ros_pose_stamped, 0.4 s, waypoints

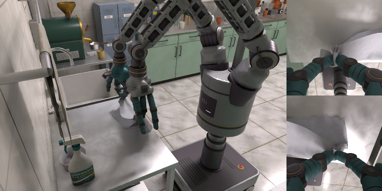R 671 -264 990, 0 -4 -100, 18 -98 3, 0, tips 0 -16 232, 37 124 232, 0 12 235, -37 124 232. L 678 40 1040, 0 3 -100, -3 -100 -3, 0, tips 0 18 232, 37 -136 228, 0 -10 235, -37 -125 232. Camera 1034 856 1695, -36 -78 -52, -91 42 0
right_pose: {position: {x: 0.6708, y: -0.2643, z: 0.9896}, orientation: {x: 0.996, y: 0.090, z: -0.001, w: 0.018}}
right_gripper: {position: 0.0000}
right_thumb: {thumb_x: 0.0000, thumb_y: -0.0155, thumb_z: 0.2323}
right_index: {index_x: 0.0368, index_y: 0.1239, index_z: 0.2321}
right_middle: {middle_x: 0.0000, middle_y: 0.0118, middle_z: 0.2349}
right_ring: {ring_x: -0.0368, ring_y: 0.1241, ring_z: 0.2324}
left_pose: {position: {x: 0.6782, y: 0.0398, z: 1.0395}, orientation: {x: -1.000, y: 0.013, z: -0.002, w: 0.017}}
left_gripper: {position: 0.0000}
left_thumb: {thumb_x: 0.0000, thumb_y: 0.0180, thumb_z: 0.2321}
left_index: {index_x: 0.0368, index_y: -0.1364, index_z: 0.2279}
left_middle: {middle_x: 0.0000, middle_y: -0.0102, middle_z: 0.2352}
left_ring: {ring_x: -0.0368, ring_y: -0.1249, ring_z: 0.2321}

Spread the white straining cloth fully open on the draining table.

right_pose: {position: {x: 0.6722, y: -0.2566, z: 0.9891}, orientation: {x: 0.996, y: 0.089, z: -0.001, w: 0.017}}
right_thumb: {thumb_x: 0.0000, thumb_y: -0.0052, thumb_z: 0.2279}
right_index: {index_x: 0.0369, index_y: 0.1243, index_z: 0.2319}
right_middle: {middle_x: 0.0000, middle_y: -0.0056, middle_z: 0.2275}
left_pose: {position: {x: 0.6822, y: 0.0543, z: 1.0389}, orientation: {x: -1.000, y: 0.013, z: -0.002, w: 0.017}}
left_thumb: {thumb_x: 0.0000, thumb_y: 0.0067, thumb_z: 0.2279}
left_index: {index_x: 0.0369, index_y: -0.1432, index_z: 0.2236}
left_middle: {middle_x: 0.0000, middle_y: 0.0066, middle_z: 0.2280}
left_ring: {ring_x: -0.0369, ring_y: -0.1251, ring_z: 0.2320}
